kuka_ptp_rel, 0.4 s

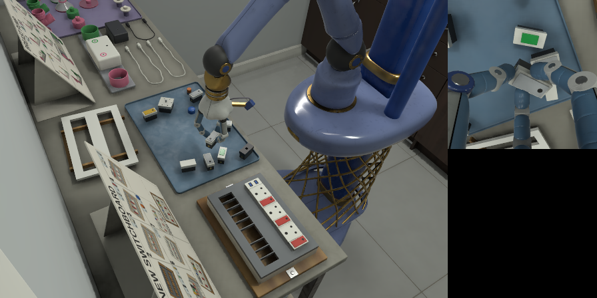R joints 6 24 6 111 -4 46 -30, 484 -14 105, 0 -1 -100, 86 51 -1, 21, tips 0 -17 146, 16 9 147, -17 9 146. Torso joints 523. Base. Camera 891 677 927, -36 -57 -74, -87 49 5

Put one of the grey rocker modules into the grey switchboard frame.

PTP_REL {A1 -1.69, A2 0.91, A3 4.29, A4 -2.47, A5 -2.20, A6 2.14, A7 -8.81}
GRIP(6.0)
